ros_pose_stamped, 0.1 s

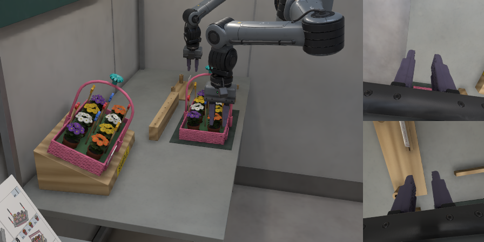R 482 -425 155, 0 -20 -98, -100 0 1, 30. L 239 459 282, 0 0 -100, 100 0 0, 30. Base. Camera 128 1611 834, 18 -88 -43, -98 -21 3
right_pose: {position: {x: 0.4824, y: -0.4246, z: 0.1546}, orientation: {x: 0.705, y: -0.702, z: 0.071, w: 0.074}}
right_gripper: {position: 0.0298}
left_pose: {position: {x: 0.2387, y: 0.4590, z: 0.2824}, orientation: {x: -0.707, y: -0.707, z: 0.000, w: 0.000}}
left_gripper: {position: 0.0304}
base: {forward: 0.0000, left: 0.0000, turn_left: 0.000}

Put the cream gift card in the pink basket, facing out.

right_pose: {position: {x: 0.5012, y: -0.4669, z: 0.1283}, orientation: {x: 0.704, y: -0.701, z: 0.080, w: 0.081}}
left_pose: {position: {x: 0.2388, y: 0.4590, z: 0.2817}, orientation: {x: -0.707, y: -0.707, z: 0.001, w: 0.000}}
base: {forward: 0.0001, left: 0.0000, turn_left: 0.000}
